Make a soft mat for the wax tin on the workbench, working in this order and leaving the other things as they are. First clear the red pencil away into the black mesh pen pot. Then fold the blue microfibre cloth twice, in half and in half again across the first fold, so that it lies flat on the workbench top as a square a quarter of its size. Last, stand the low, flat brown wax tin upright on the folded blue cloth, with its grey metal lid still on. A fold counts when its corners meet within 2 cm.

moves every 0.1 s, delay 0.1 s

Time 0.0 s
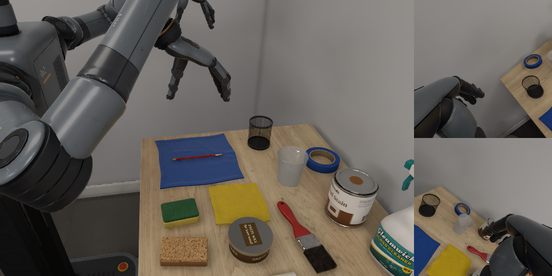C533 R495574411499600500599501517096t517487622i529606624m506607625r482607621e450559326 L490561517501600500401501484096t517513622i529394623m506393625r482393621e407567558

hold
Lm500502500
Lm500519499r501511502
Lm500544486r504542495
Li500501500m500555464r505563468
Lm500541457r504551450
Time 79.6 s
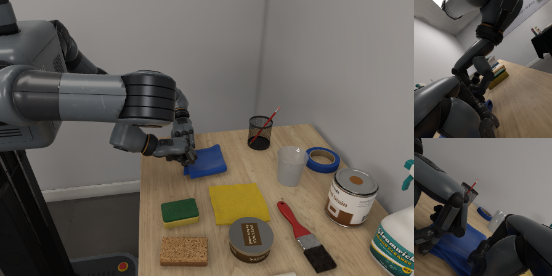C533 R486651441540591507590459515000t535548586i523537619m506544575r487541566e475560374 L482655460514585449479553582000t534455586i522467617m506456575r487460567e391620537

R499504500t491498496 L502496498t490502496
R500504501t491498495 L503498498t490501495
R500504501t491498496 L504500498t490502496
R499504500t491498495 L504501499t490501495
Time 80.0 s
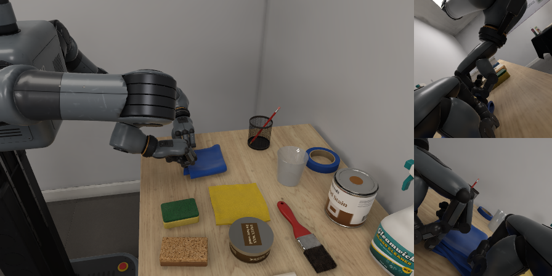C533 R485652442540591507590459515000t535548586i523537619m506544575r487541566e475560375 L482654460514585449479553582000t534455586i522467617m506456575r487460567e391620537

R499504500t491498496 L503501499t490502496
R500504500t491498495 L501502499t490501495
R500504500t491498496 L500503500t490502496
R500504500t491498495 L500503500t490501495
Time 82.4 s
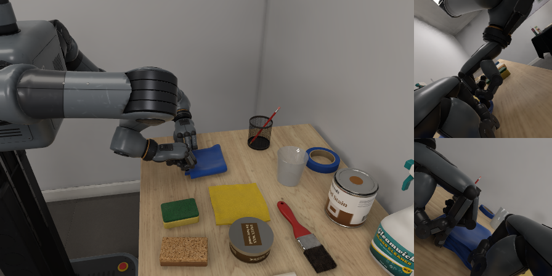C533 R485655441540591507590459515000t535549587i523541621m506544575r487541566e476561379 L484656459514585449479553582000t534456585i523464619m506456575r487460567e393621536

R500501501t491497496e500492508 L503499503t490500498
Rt491496496e500493508 L503501502t490500496i501492504
R500502500t491497494e499495509 L502502501t490500497e503502500
Rt491496495i502525506e499496508
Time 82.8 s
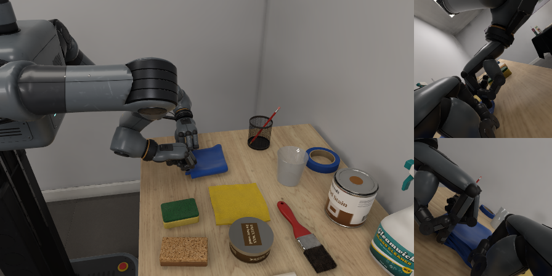C533 R485656442540591507590459515000t535550587i523543622m506544575r487541566e476558383 L485656460514585449479553582000t534456586i523464619m506456575r487460567e393620536

Lt490501497
L500500500t490500496i501491504
Lt490500498i501492504
Rt491495496i502524506 Lt490501496
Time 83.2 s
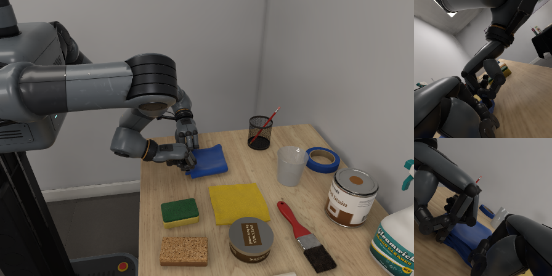C533 R485656442540591507590459515000t535550587i523543622m506544575r487541566e475557385 L485656460514585449479553582000t534455586i522465618m506456575r487460567e394622536

Rt491497494 Lt490501497i501492504
Rt491496495 Lt490501496
Lt490501498
Ri502523506 Lt490500496
Rt491497495 L500501500t490501497
Rt491495496 Lt490501495
Rt491497494i502522506 L500501500t490501497i501493503
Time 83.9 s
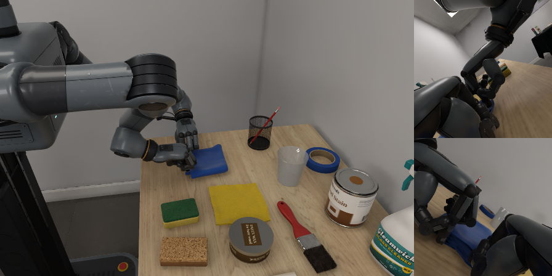C533 R485656442540591507590459515000t535550587i523543622m506544575r487541566e475557385 L485656460514585449479553582000t534455586i523463619m506456575r487460567e394622536

Rt491496495 L500501500t490500496i501491504
L500502500t490501497i501490504
Ri502521505 Lt490500496i501488505
Lt490500497i501487505
Rt491495496 Lt490500496i501486506
Rt491497494 Lt490500498i501485506
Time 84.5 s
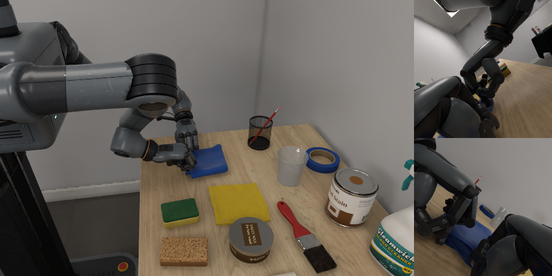C533 R485656442540591507590459515000t535550587i523543622m506544575r487541566e475557385 L485657460514585449479553582000t534456586i523463620m506456575r487460567e394622536

Rt491496495 Lt490500496i501484506
Lt490501497i501484506
L501500499t490501495i501484506
L501497499t490502497i501483506
Rt491495496 L501496500t490501495i501482506
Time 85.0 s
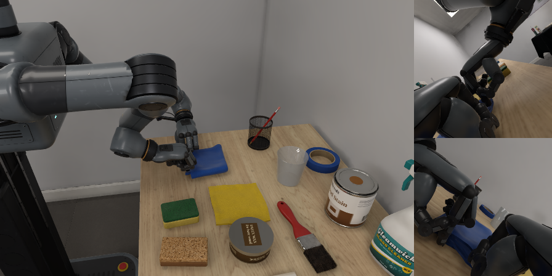C533 R485656442540591507590459515000t535550587i523543622m506544575r487541566e475557385 L485657460514585449479553582000t534454586i523461621m506456575r487460567e394622536

Rt491497494 L502496501t490502496i501487505
Rt491496495 L502497501t490502495i500495502
L503499501t490502496i500497501
L504500501t490502495
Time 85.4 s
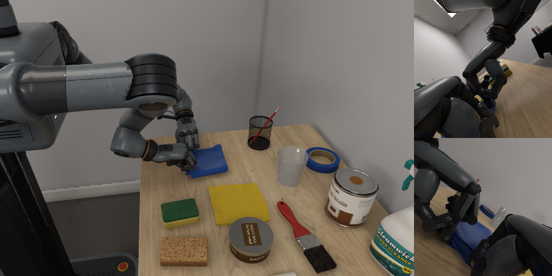C533 R485656442540591507590459515000t535550587i523543622m506544575r487541566e475557385 L485655461514585449479553582000t534454586i523461620m506456575r487460567e394621536

Lt490502496i501493503
Rt491495496 Lt490502495i501492504
Rt491497494 Lt490502496
Rt491496495 Lt490502495i501492504
Lt490502496
Lt490501495
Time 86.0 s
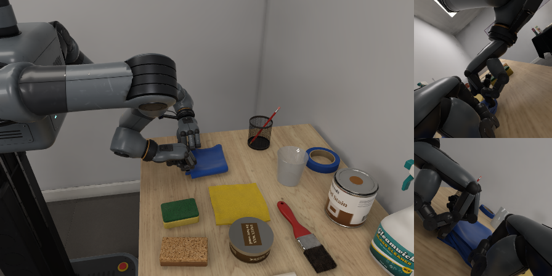C533 R485656442540591507590459515000t535550587i523543622m506544575r487541566e475557385 L486655461514585449479553582000t534455586i522467617m506456575r487460567e395621536

L501500501t490502496
Rt491495496 L502501501t490501495
Rt491497494 Lt490502496
Rt491496495 L500502500t490501495
L500502500t490502496i501490505
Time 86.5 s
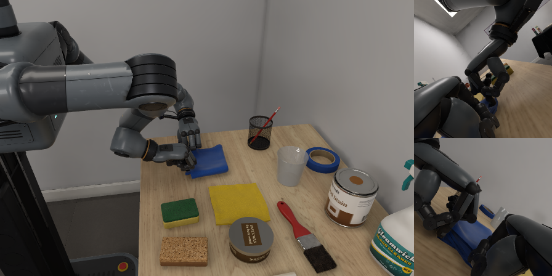C533 R485656442540591507590459515000t535550587i523543622m506544575r487541566e475557385 L487655461514585449479553582000t534455586i522467617m506456575r487460567e395621536

Lt490501495i501488506
L500501500t490502496i501486507
Rt491495496 Lt490501495i501485507
Rt491497494 Lt490502496i501484507
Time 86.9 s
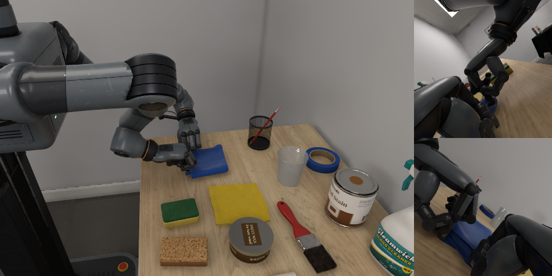C533 R485656442540591507590459515000t535550587i523543622m506544575r487541566e475557385 L487656461514585449479553582000t534455586i523464619m506456575r487460567e395622536

Rt491496495 L500501499t490501495i501484506
Lt490502496i501484506
Lt490501495i501483506
Rt491497495 Lt490502496i501482506
Rt491495496 L500501500t490501495i502481506
R501501499t491497494 Lt490502496i502481506
R501501498t491496495 Lt490501495i502480506
R501501496 Lt490502496i502479507
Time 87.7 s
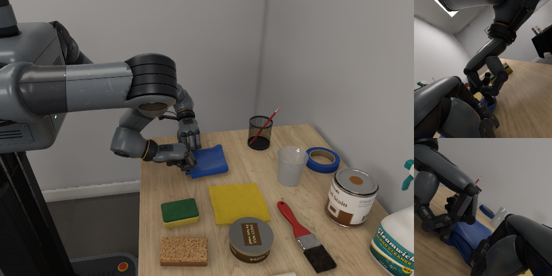C533 R485656442540591507590459515000t535550587i523543622m506544575r487541566e475557385 L487656461514585449479553582000t534455586i523460621m506456575r487460567e395622536

R502501495 Lt490501495i502478507
R502502495t491497494 L501501499t490502496
R502502494t491496496 Lt496500497i500499500
R502501493t491497494 Li499511497
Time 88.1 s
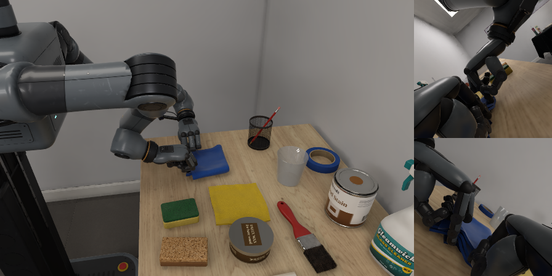C533 R486656440541591507590459515000t535550587i523543622m506544575r487541566e475556383 L487656461514585449479553582000t525456582i525440627m506456575r487460567e395622536

R502501493t491496495 L500501500i499512497
R502502494 Li499507498
R502502494 Li500504499
R502501495 Li500505498
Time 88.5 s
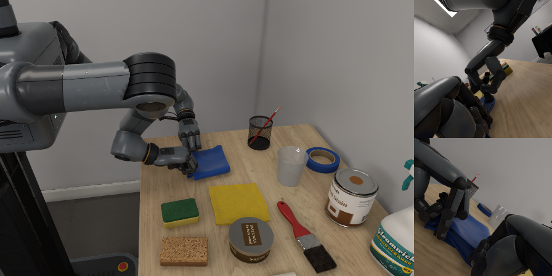C533 R486656437541591507590459515000t535550587i523543622m506544575r487541566e475555382 L487657461514585449479553582000t524456581i524450625m506456575r487460567e395622535

R502501495t491496496
R502502495t491497494 L500502501i500505498
Rt491496495
L500501500
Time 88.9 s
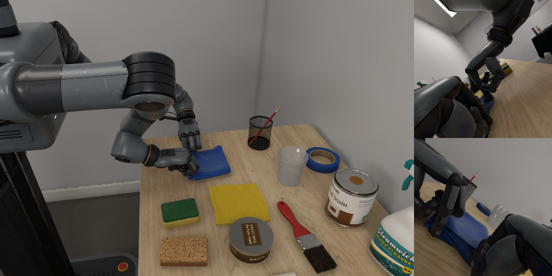C533 R487656436541591507590459515000t535550587i523543622m506544575r487541566e475555380 L487657461514585449479553582000t524456581i524452624m506456575r487460567e395622535

Li500505498
Rt491497494
Rt491496496
Rt491497494 L500500501i500505498
Rt491496495 L499498502i500506498
Rt491497494 L496497502
Rt491496496 L494496500
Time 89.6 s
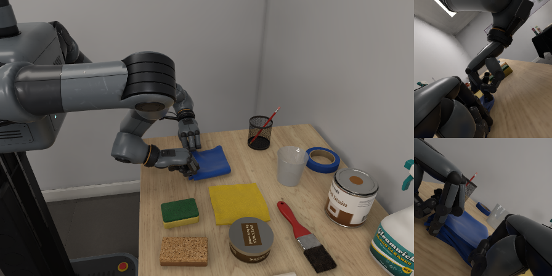C533 R487656436541591507590459514000t535550587i523543622m506544575r487541566e475555380 L486656461514585449479553582000t524456581i523454623m506456575r487460567e395622536

Rt491497495 L492496499500501500500i500501500
Rt491496495 L491496499i500499500
Rt491497494 L493494500
Rt491496496 L495490501i500499500
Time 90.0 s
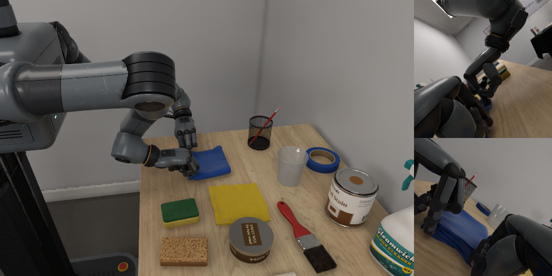C533 R487656436541591507590459515000t535550587i523543622m506544575r487541566e475555380 L483655461513585449479553582000t523457581i523454624m506456575r487460567e392621537

Rt491497495 L497486502i500499501
Rt491496495 L500483502501500501500
Rt491497494 L504485503504500502500i500499500
Rt491496496 L507489503508500502500i500501500
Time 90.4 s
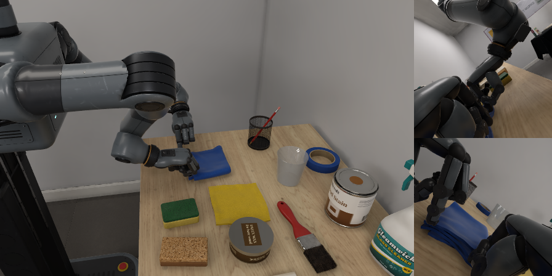C533 R487656436541591507590459514000t535550587i523543622m506544575r487541566e475555380 L481649462513585449479552583000t523456581i523453624m506456575r487460567e391619539

Rt491497495 L508492502509500502500
Rt491496495 L507493502507500502500
Rt491497494 L504496501504500501500
Rt491496496
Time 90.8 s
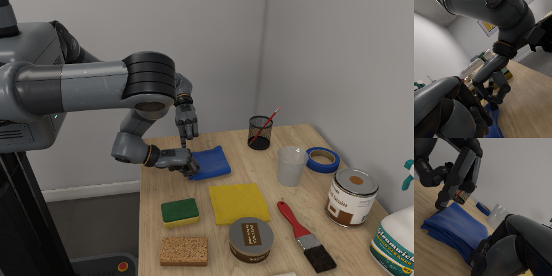C533 R487656436541591507590459514000t535550588i523543622m506544575r487541566e475555380 L484645464510591459477542588000t523456581i523453624m506456575r487460567e397615542

Rt491497495
Rt491496495
Rt491497494i502520505
R499499499t491496496 L500498503501500500500
R498495499t491497495 L500495507502500501500
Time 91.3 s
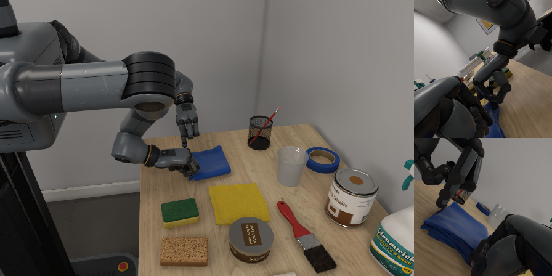C533 R487656436541591507590459514000t535550587i523543622m506544575r487541566e475555380 L485644464510591461477541588000t523456581i523453624m506456575r487460567e397615542

R498490499t491496495i502520505 L499492511503500501500
R498487498t491497494 L498490514504500501500
R498480496t491496496i501509503 L498488516505500501500
R497472493t491497495i501506502 L499488516505500501500
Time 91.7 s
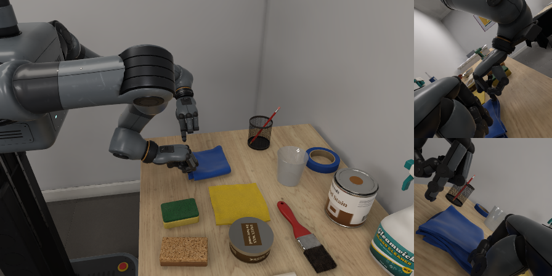C533 R486651435540591507590459515000t535550587i523543622m506544575r487541566e475551379 L484641469509593465477536590000t523456581i523453624m506456575r487460567e397612545

R505471486499500502500t491496495i500506502 L499489516504500502500
R514474477499500504500t491497496 L499488516504500502500
R524479468499500505500t491498495 L499488515505500501500
R530483462498500506500 L499489515505500501500
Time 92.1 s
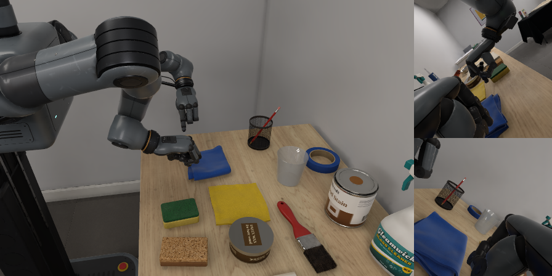C533 R490639427537593506592463515000t534547587i523538620m506544575r487541566e470538369 L484635477507596472476529593000t523456581i523453624m506456575r487460567e397607548

R532485459498500507500t491498496 L499489516505500501500
R533486458499500507500e467485449 L499489516504500501500
R533490458499500506500e467501446 L498489516504500502500
R533493456499500506500e467511450 L499489516504500502500
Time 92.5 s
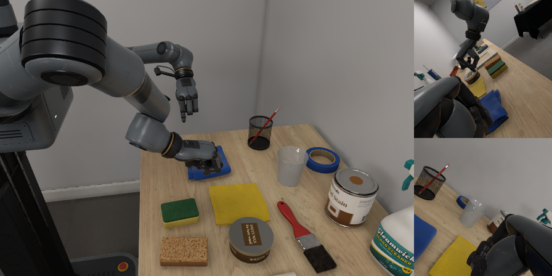C533 R504633409527596504595472516000t534546587i523537619m506544575r487541566e457528348 L483630484506597478475523594000t523456581i523453624m506456575r487460567e396602551

R532497454499500506500e470515458 L499488516505501501500
R531500454499500506500e475516468 L499488515505501501500
R530502456498500505500e481516476 L499489515504500501500
R529502459499500504500e486516482 L499490516504500502500
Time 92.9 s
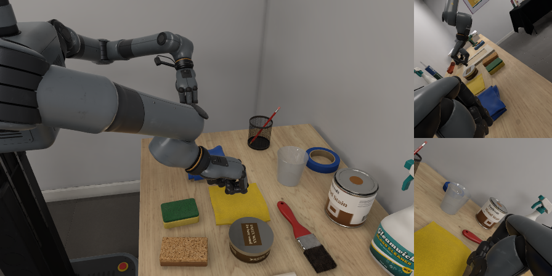C533 R517633390518598503597481516000t534546587i523537619m506544575r487541566e445533329 L482625491504599485476516596000t523456581i523453624m506456575r487460567e396597554

R523502466499500503500e491512488 L499491514504500501500
R516502475499500502500e495506494 L500493510503500501500
R509501486e498504497 L499496506
R503500495
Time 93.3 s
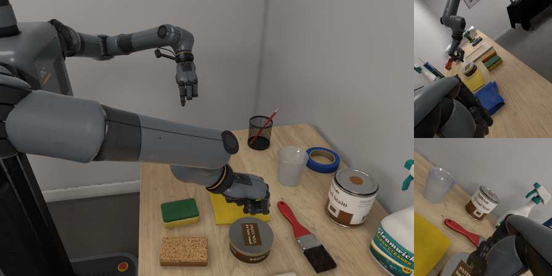C533 R526633376514599502598486516000t534546587i523537619m506544575r487541566e440538324 L482622496503599490475511596000t523456581i523453624m506456575r487460567e396594555

R500499500500500500500
L500500500
hold
Rt491499497
Rt491498501i501514506m500500502
